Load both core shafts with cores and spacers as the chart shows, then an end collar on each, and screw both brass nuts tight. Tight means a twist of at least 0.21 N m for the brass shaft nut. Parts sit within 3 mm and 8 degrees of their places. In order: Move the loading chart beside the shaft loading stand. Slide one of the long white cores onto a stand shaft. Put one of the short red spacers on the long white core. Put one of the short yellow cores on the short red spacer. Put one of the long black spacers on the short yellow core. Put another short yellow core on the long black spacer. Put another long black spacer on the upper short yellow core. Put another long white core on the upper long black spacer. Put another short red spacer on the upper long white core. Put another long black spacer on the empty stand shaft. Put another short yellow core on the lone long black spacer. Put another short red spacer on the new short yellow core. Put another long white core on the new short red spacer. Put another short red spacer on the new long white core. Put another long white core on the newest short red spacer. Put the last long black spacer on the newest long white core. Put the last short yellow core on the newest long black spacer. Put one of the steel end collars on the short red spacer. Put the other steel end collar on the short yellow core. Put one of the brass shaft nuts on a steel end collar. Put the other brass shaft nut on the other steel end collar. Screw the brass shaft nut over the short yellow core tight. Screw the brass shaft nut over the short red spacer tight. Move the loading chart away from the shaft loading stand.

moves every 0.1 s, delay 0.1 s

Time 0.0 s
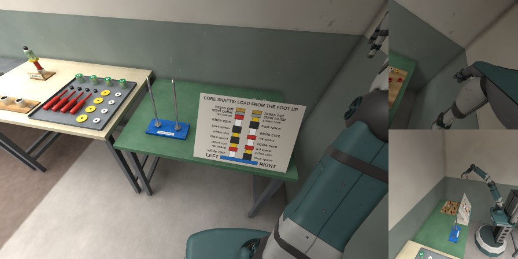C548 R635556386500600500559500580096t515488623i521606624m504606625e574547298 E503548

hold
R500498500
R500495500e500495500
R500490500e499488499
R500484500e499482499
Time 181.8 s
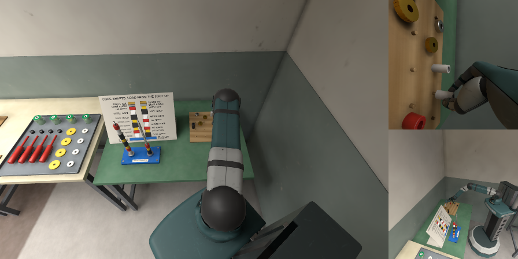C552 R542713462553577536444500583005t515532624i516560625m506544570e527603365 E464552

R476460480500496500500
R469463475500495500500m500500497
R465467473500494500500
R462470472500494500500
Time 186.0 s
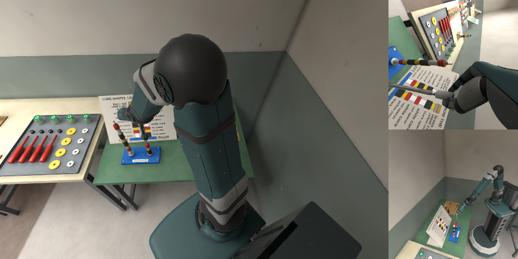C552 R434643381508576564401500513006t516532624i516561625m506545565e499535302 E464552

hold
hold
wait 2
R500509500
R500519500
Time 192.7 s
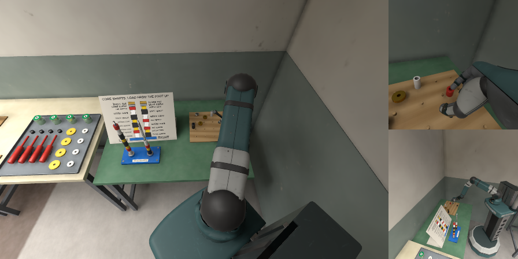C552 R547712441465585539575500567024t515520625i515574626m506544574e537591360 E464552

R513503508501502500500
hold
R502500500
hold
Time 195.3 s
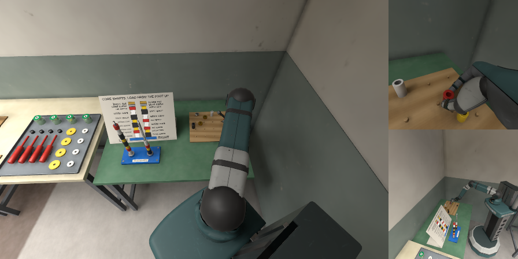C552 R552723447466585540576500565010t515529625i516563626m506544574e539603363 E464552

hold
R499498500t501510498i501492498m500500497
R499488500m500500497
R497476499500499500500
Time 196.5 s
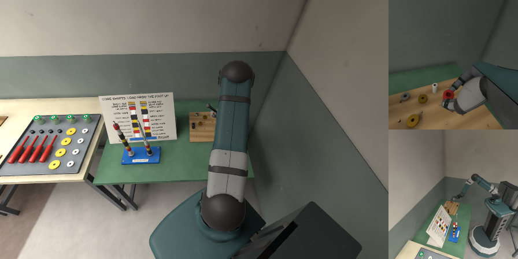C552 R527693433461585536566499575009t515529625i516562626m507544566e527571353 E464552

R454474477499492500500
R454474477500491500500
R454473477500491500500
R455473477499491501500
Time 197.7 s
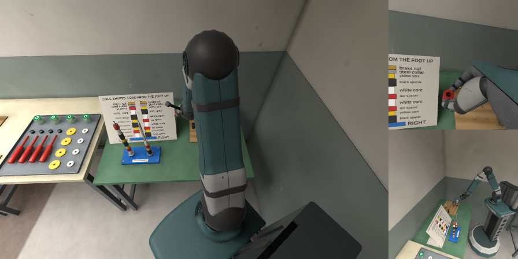C552 R474659403450585517532500595009t515529625i516562626m507544566e506541321 E464552

R455472477500489500500
R455473476499489500500
R454475476499489501500
R453476476500489501500
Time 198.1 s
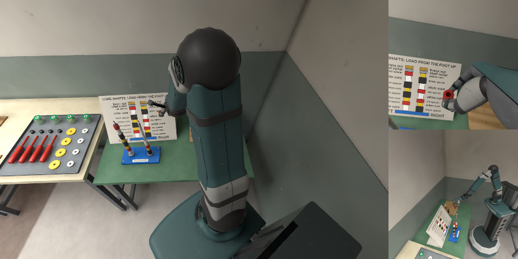C552 R456648393448585509517500599009t515529625i516562626m507544566e505536309 E464552

R453480475500488500500
R455484476500489500500
R463494481500491501500t502509498
R473502487500494501500
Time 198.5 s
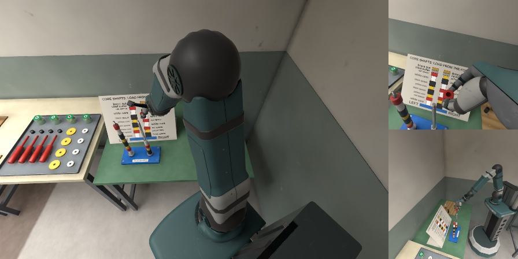C552 R440642384447585501502500600009t516529625i516562626m507544566e503535304 E464552

R484504493
R493502497499499500500
hold
hold
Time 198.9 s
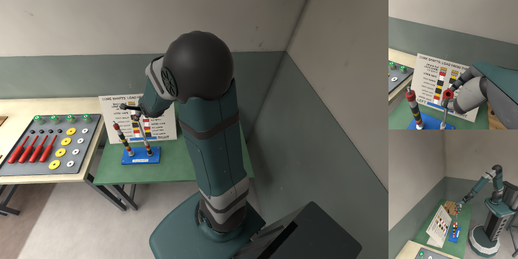C552 R436643382447585499499501600009t517529625i516562626m507544566e501535304 E464552

hold
Rt500508498
R501501500
R501503501
R501504501
R501504501
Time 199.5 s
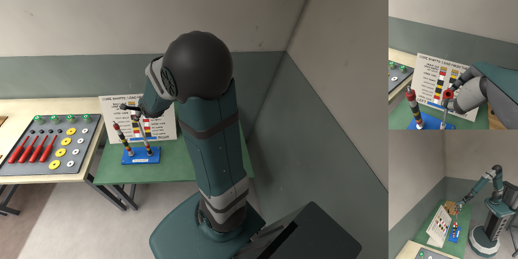C552 R436644382447585499500500600009t517529625i516562626m507544566e501535305 E464552

R501505500
R501505500
R500504501
R500502501
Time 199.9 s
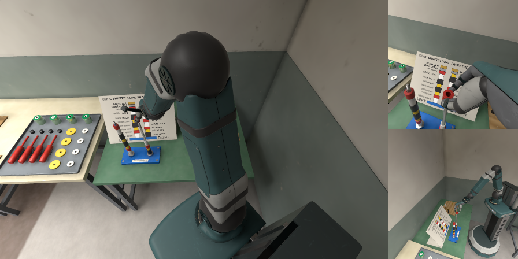C552 R436645382447585499500500600009t517529625i516562626m507544566e500536306 E464552

hold
hold
Rt499508498
hold
R501500499
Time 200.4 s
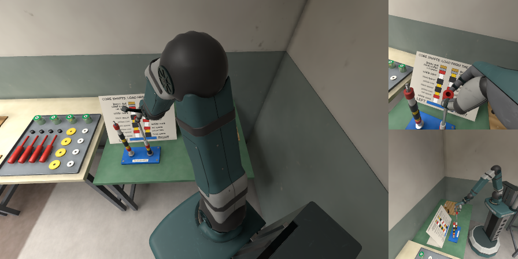C552 R436646382447585500500500600009t516529625i516562626m507544566e500536307 E464552

hold
hold
hold
R500509500
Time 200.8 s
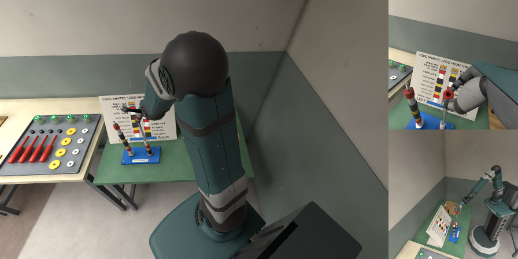C552 R436646382447585500500500600009t516529625i516562626m507544566e500536306 E464552

R500520500
R500532500
R500541500
R501545500
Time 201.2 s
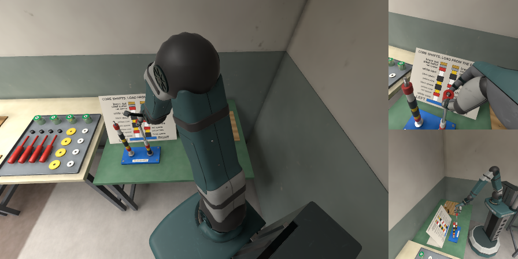C552 R436656382447585499500500600009t516529625i516562626m507544566e494541315 E464552

R501547499
R501547499
R501544499
R501535499
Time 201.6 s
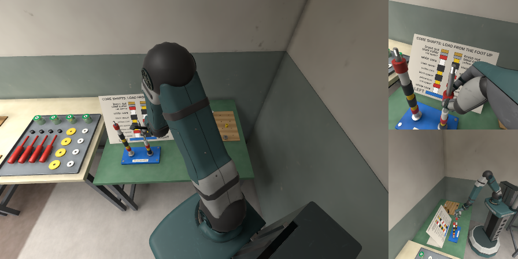C552 R436675382447585499500500600009t516530625i516563626m507544566e485552327 E464552

R501525499
R501514499
hold
hold
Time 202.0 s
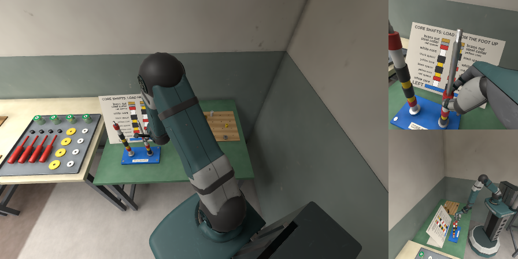C552 R436684382447585500500500600009t516530625i516563626m507544566e482557331 E464552

R501500499500500500500
Rt500506499i500493498
Rt500502500i500498500
R502500499t500499500i500501500
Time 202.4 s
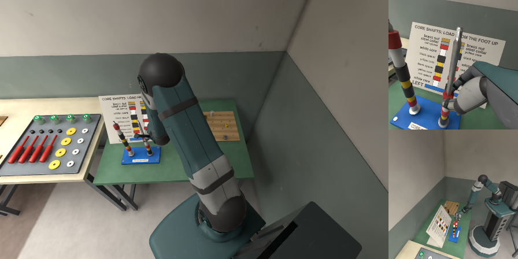C552 R436684382447585500500500600009t516530625i515563626m507544566e482557332 E464552

Rt500497500i500503500
R503500500500501500500t500495499i500504499
R512500501500502500500t500490500i500512499m500499503
R523500504501504499500t500493500i500509499m500498504
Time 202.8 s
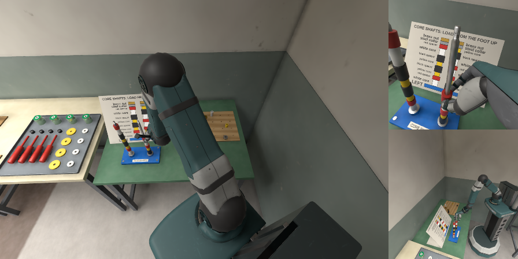C552 R439684382447585500501500600017t516524625i515569626m507544566e483556332 E464552

R534502514503504496500i500505500m500500507
R540505525505502492500i500499500
R541508534507499489500m500501504
R539509539508497486500
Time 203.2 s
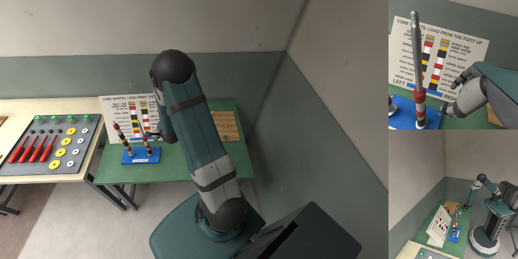C552 R454686391456589508503493600023t516520625i515573626m507543573e490558337 E464552

R536510541508495484500t500501500
R534510540508493484500
R533510538507493483500
R532510535507492483500
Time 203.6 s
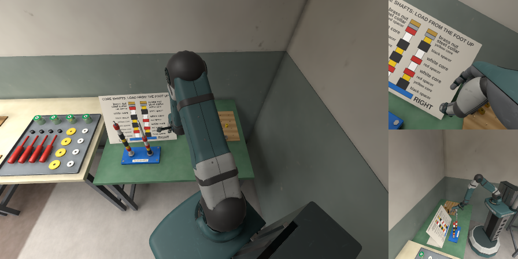C552 R468691408476596515491483598022t516521625i515573626m507543574e496563344 E464552

R531510533507492483500
R530510532506491483500
R530510531505491483500
R530510530505491484500
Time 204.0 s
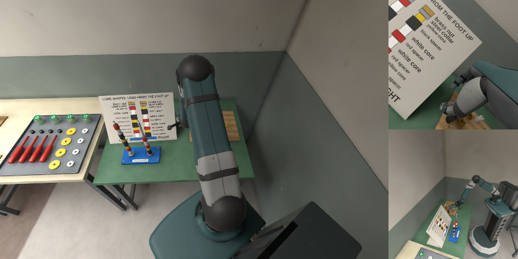C552 R481695422498598521474479594022t516521625i515573626m507543574e501569350 E464552

R530510529505491484500
R530510528505491483500
R532511528504491483500
R533512528504492483500
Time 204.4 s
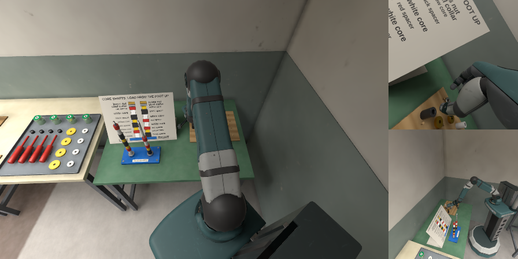C552 R494699434518594529457481588022t516521625i515573626m507543574e507576356 E464552

R535513528503492483500
R537514529503492483500
R540515530503492482500
R542516531503493483500
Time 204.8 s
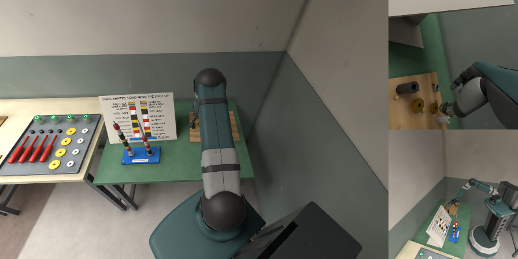C552 R510705447537586536443490581022t516521625i515573626m507543574e513586361 E464552

R542517531502494485500
R540517529501496487500
R532513524501498492500
R522509517501501497500
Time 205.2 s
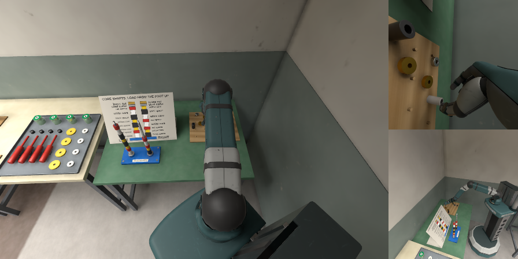C552 R526712460550577540437500578022t516521625i515573626m507543574e520599364 E464552

R512504509
hold
hold
R499500500500500500500
hold
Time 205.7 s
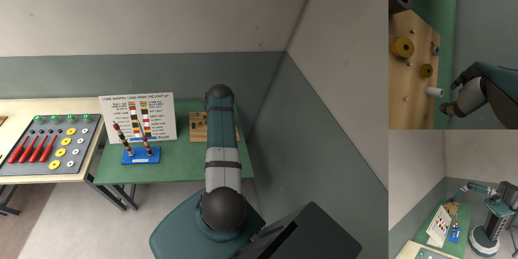C552 R529713462551577540438500578022t516521625i515573626m507543574e521601365 E464552

R500501500
R500507499
R499514499
R499517499
R499515500
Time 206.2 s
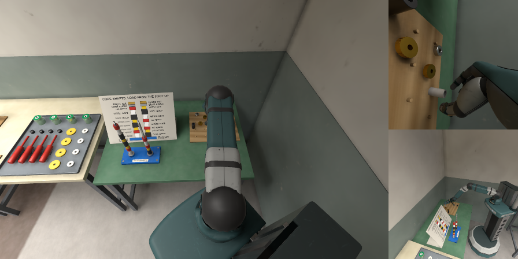C552 R529717462550577540438500578022t516521625i515573626m507543574e521605366 E464552

R499509499
hold
hold
hold
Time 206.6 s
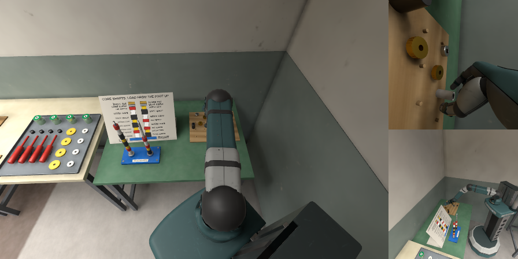C552 R529720462550577540438500578022t516521625i515573626m507543574e521607366 E464552

Rt500506500i500494500
hold
Rt500506500i500494500
Rt499505500i500493500
Rt499505500i500494500
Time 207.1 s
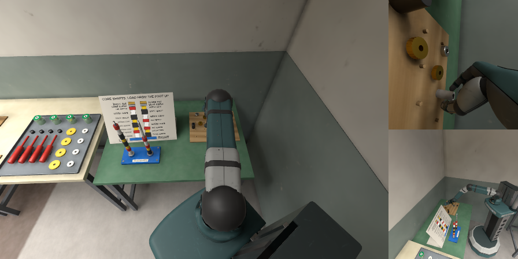C552 R529720462550577540438500578013t516527625i515567626m507543574e521607366 E464552

Rt499505500i500493500
Rt500506500i501493500
Rt500502499i500497499
Rt501505498i501494498m500500499
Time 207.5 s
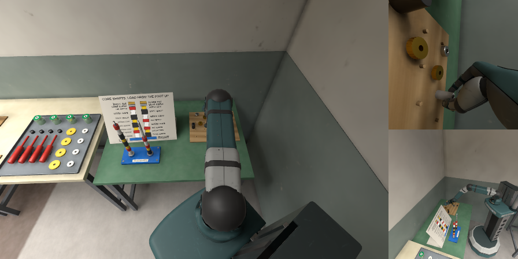C552 R529720462550577540438500578006t515531625i516561627m507543574e521607366 E464552

Rt501507497i501493497m500500497
R500494500t501508498i501493498
R499482499m500500497
R494469494500499500500m500500497
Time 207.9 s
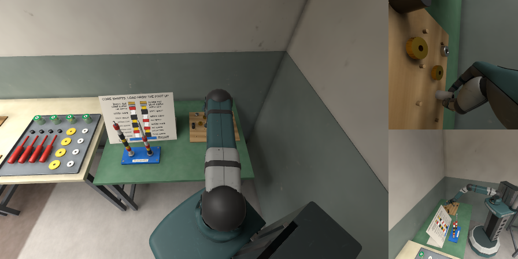C552 R529718462550577540438500578005t515532624i516560626m507544571e521604365 E464552

R485461487500497500500m500500497
R476460480500496500500
R471462474500495500500m500500497
R467466470499494500500
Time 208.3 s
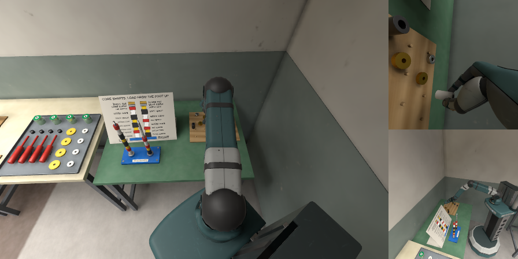C552 R521702455549576542435500576005t515532624i515560626m507544568e517586361 E464552

R464468469499494500500
R462470469500493500500
R463470469500493500500
R463470469499493500500
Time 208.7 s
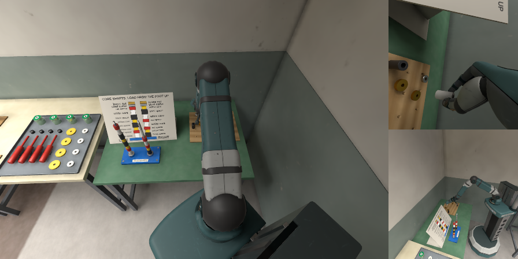C552 R506689442545576547428500569005t515532624i515560626m507544566e510570353 E464552

R463470468499493500500
R463471467499492500500
R463471468500492500500
R462471468500492500500
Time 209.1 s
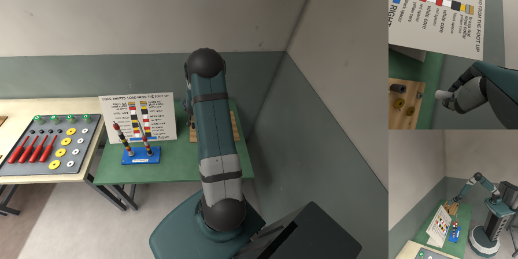C552 R491676429539576551420500561005t515532624i516560626m507544566e504557341 E464552

R462471468499491500500
R462471468499491500500
R462471468500491500500
R462471467500491500500
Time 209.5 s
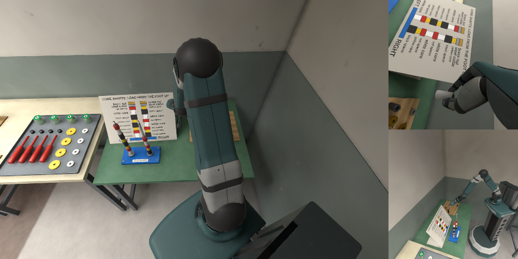C552 R476664416533576556413500550005t515532624i516560626m507544566e501546328 E464552

R462470467499490500500
R462470467499490500500
R461470468500490500500
R461471468500490501500
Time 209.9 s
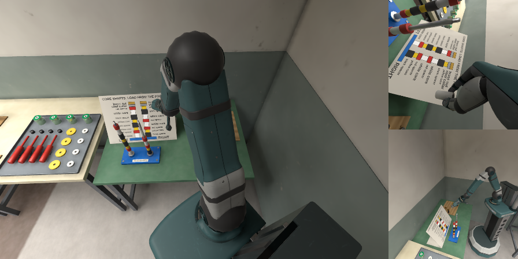C552 R461652402525576560407501537005t515532624i516560626m507544566e500538313 E464552

R461472467499490500500
R461474467499489500500
R460478467500489500500
R464487471500490500500
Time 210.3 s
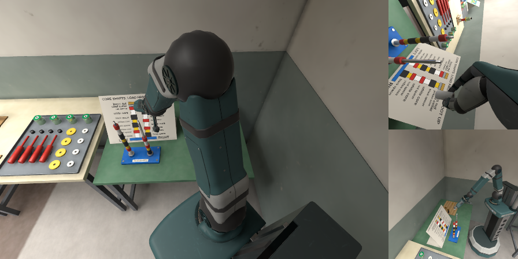C552 R445640389515576563403500523005t515532624i516560626m507544566e502534302 E464552

R472499477500492500500
R482505485499495500500
R491504492
R496500497
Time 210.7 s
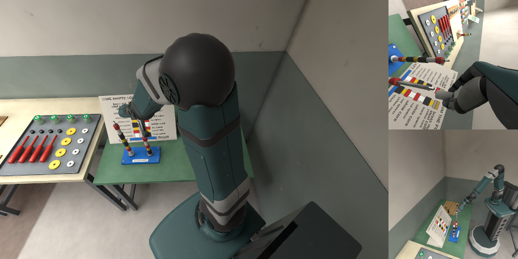C552 R435640381509576564401501513005t515532624i515560626m507544566e501534300 E464552

R499500499500500501500
hold
hold
hold
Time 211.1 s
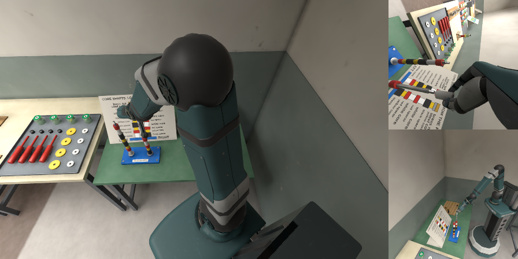C552 R435640381509576564401500513005t515532624i515560626m507544566e501534300 E464552

R499500500
R499502500
R499504499
R499505499
R499504499
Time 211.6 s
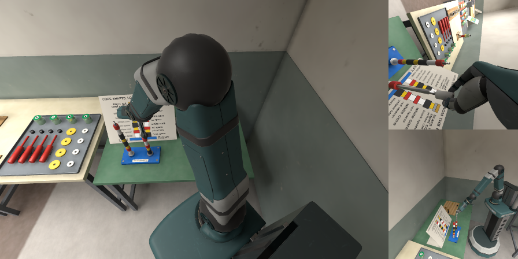C552 R434641380508577564401500513005t515532624i515560626m507544566e500534301 E464552

R499504500
R500504500
R500504500
R500504500
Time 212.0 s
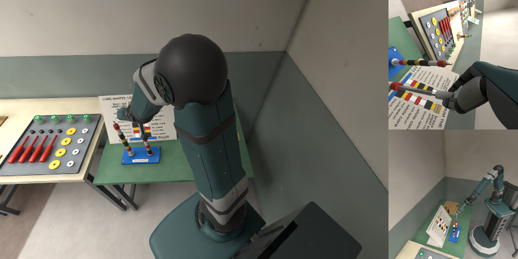C552 R434643380508577564401500513005t515532624i515560626m507544566e499535302 E464552

R500502500
hold
hold
R500510499
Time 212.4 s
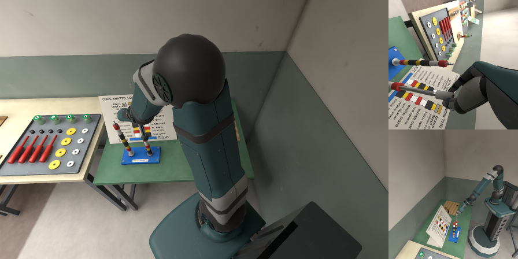C552 R434643380508577564401500513005t515532624i515560626m507544566e499535302 E464552

R500523499
R500536500
R500544500
R500548499
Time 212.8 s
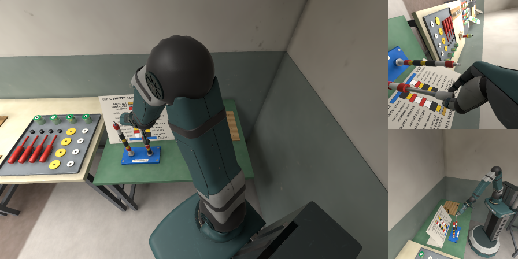C552 R434654380508577564401500513005t514532624i515560626m507544566e491540311 E464552

R500547499
R500539499
R501529499
R500515499
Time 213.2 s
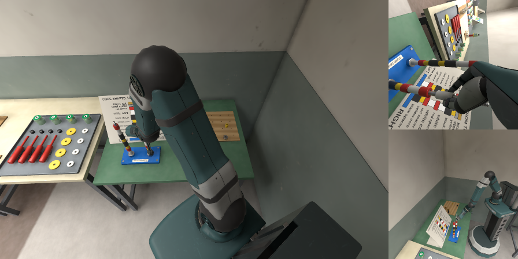C552 R434672380508577564401500513005t515532624i515560626m507544566e482549321 E464552

hold
hold
hold
R500500499t501503499i501496499
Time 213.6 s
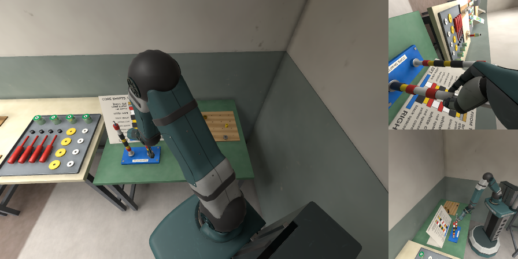C552 R434675380508577564401500513005t515532624i515560626m507544566e481550321 E464552

Rt500501500i500500501
R500500498t500498500i500502500
R500500496500499500500t500496500i499504500
R500500488500498500500t500490500i499511499m500500502
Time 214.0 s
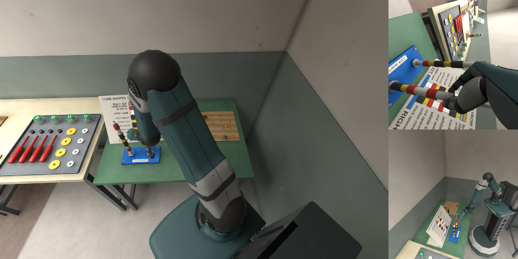C552 R434675379508577564401500513008t514530625i515562626m507544566e481550321 E464552

R500501478500496500500t501489500i500513499m500500505
R507505471500496500500t501492500i500509499
R518510470m499500505
R532516481500502500500t500499500
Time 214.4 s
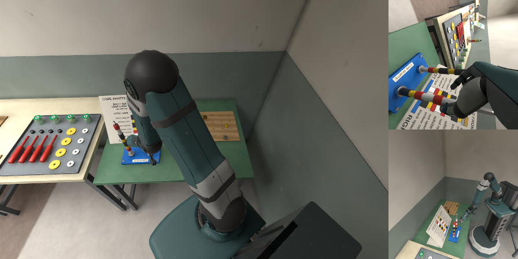C552 R438677369506576564400500508024t515520625i515574625m507544571e481549319 E464552

R542520496500507500500m500500503
R546523511500511500500i500499500
R546523522500513500500m500500501
R545523530500514499500
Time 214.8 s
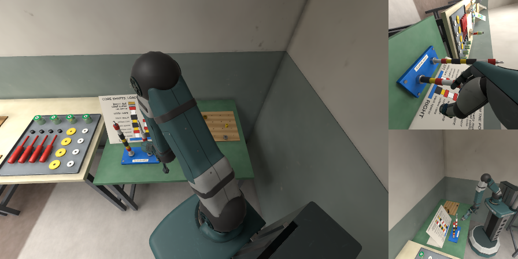C552 R456686371514577563402500522024t515519625i515574625m506543574e482555329 E464552

R542522536500514499500
R539521540500514500500
R536520542500513500500
R534519545500512499500
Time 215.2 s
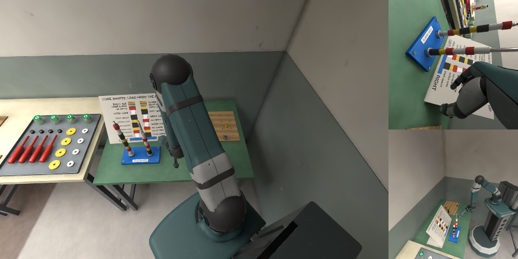C552 R472695387526577559409500540024t515519625i515574625m506543574e488564342 E464552

R532519547500511499500
R530518549501510500500
R527518550501509500500
R525517551500508500500
